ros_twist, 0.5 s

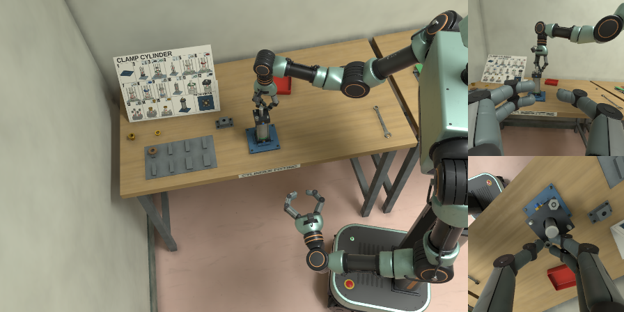R 603 -279 1045, 0 0 -100, 97 -25 0, 7, tips 0 -12 146, 12 12 146, -12 12 147. L 422 94 1081, 37 -92 11, -93 -37 0, 29, tips 0 24 129, 12 -23 131, -12 -23 131. Base. Camera 395 754 2317, 19 -52 -84, -97 -21 -9

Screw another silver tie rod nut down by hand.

right_twist: {linear: {x: 0.001, y: 0.001, z: 0.000}, angular: {x: 0.00, y: 0.00, z: -0.69}}
right_gripper: {position: 0.000}
right_thumb: {thumb_x: 0.000, thumb_y: 0.004, thumb_z: -0.002}
right_index: {index_x: 0.000, index_y: -0.006, index_z: 0.000}
right_middle: {middle_x: 0.000, middle_y: -0.002, middle_z: -0.002}
left_twist: {linear: {x: 0.000, y: 0.000, z: 0.000}, angular: {x: 0.00, y: 0.00, z: 0.00}}
left_gripper: {position: 0.029}
left_thumb: {thumb_x: 0.000, thumb_y: 0.000, thumb_z: 0.000}
left_index: {index_x: 0.000, index_y: 0.000, index_z: 0.000}
left_middle: {middle_x: 0.000, middle_y: 0.000, middle_z: 0.000}
cmd_vel: {linear: {x: 0.000, y: 0.000}, angular: {z: 0.000}}
